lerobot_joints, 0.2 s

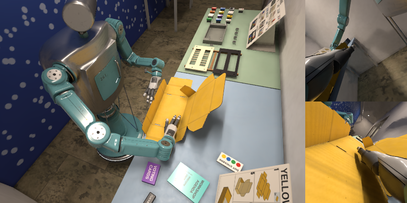R joints 72 27 -82 49 136 -62 -87, 552 -112 739, -14 33 -94, 9 94 31, 30, tips 56 104 74, 26 143 97, 4 153 102. L joints 3 19 -9 120 67 -77 -59, 361 97 752, 7 -33 -94, -19 92 -34, 30, tips 56 -104 75, 26 -143 97, 5 -154 102. Torso joints 231. Base. Camera 743 -569 1590, -34 57 -75, 91 39 -11
{"right_j1.pos": 72.0, "right_j2.pos": 26.8, "right_j3.pos": -82.5, "right_j4.pos": 48.7, "right_j5.pos": 135.8, "right_j6.pos": -62.4, "right_j7.pos": -87.2, "right_grip.pos": 31, "right_thumb_x.pos": 55.6, "right_thumb_y.pos": 103.6, "right_thumb_z.pos": 74.5, "right_index_x.pos": 26.5, "right_index_y.pos": 143.3, "right_index_z.pos": 97.1, "right_middle_x.pos": 3.9, "right_middle_y.pos": 153.5, "right_middle_z.pos": 101.7, "left_j1.pos": 3.4, "left_j2.pos": 19.2, "left_j3.pos": -9.0, "left_j4.pos": 119.6, "left_j5.pos": 66.7, "left_j6.pos": -76.8, "left_j7.pos": -58.5, "left_grip.pos": 31, "left_thumb_x.pos": 55.5, "left_thumb_y.pos": -103.8, "left_thumb_z.pos": 74.5, "left_index_x.pos": 26.3, "left_index_y.pos": -143.1, "left_index_z.pos": 96.5, "left_middle_x.pos": 4.5, "left_middle_y.pos": -153.6, "left_middle_z.pos": 101.7, "t1.pos": 231.3, "forward.pos": 0.0, "left.pos": 0.0, "turn_left.pos": 0.0}

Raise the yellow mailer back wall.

{"right_j1.pos": 73.2, "right_j2.pos": 22.4, "right_j3.pos": -83.9, "right_j4.pos": 41.0, "right_j5.pos": 133.6, "right_j6.pos": -65.4, "right_j7.pos": -87.8, "right_grip.pos": 15, "right_thumb_x.pos": 55.6, "right_thumb_y.pos": 103.6, "right_thumb_z.pos": 74.3, "right_index_x.pos": 27.2, "right_index_y.pos": 142.7, "right_index_z.pos": 97.7, "right_middle_x.pos": 6.7, "right_middle_y.pos": 121.5, "right_middle_z.pos": 125.2, "left_j1.pos": 5.8, "left_j2.pos": 18.9, "left_j3.pos": -9.5, "left_j4.pos": 117.6, "left_j5.pos": 66.9, "left_j6.pos": -77.0, "left_j7.pos": -58.4, "left_grip.pos": 31, "left_thumb_x.pos": 55.7, "left_thumb_y.pos": -103.7, "left_thumb_z.pos": 74.5, "left_index_x.pos": 26.4, "left_index_y.pos": -143.2, "left_index_z.pos": 96.4, "left_middle_x.pos": 4.7, "left_middle_y.pos": -153.3, "left_middle_z.pos": 101.7, "t1.pos": 230.7, "forward.pos": -10.1, "left.pos": 0.0, "turn_left.pos": 0.0}
